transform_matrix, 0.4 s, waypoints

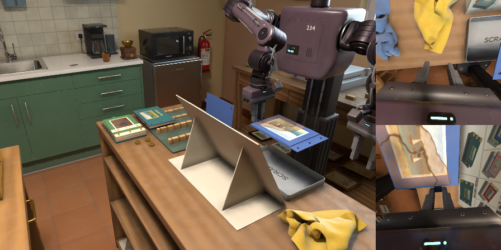R 469 94 189, -5 0 -100, 100 -8 -5, 16. L 460 457 197, 0 0 -100, -26 -97 0, 40. Base. Camera 1204 708 603, -52 -74 -43, -82 57 0
right matrix: 0.084 0.995 -0.052 0.469 0.996 -0.084 0.004 0.094 -0.001 -0.052 -0.999 0.189; gripper: 0.016
left matrix: 0.965 -0.262 0.000 0.460 -0.262 -0.965 -0.004 0.457 0.001 0.004 -1.000 0.197; gripper: 0.040
base: 0.000 0.000 0.000

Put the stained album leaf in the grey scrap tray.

right matrix: 0.092 0.994 -0.050 0.474 0.996 -0.092 0.008 0.085 0.003 -0.051 -0.999 0.082; gripper: 0.007
left matrix: 0.965 -0.262 0.000 0.460 -0.262 -0.965 -0.005 0.458 0.002 0.005 -1.000 0.197
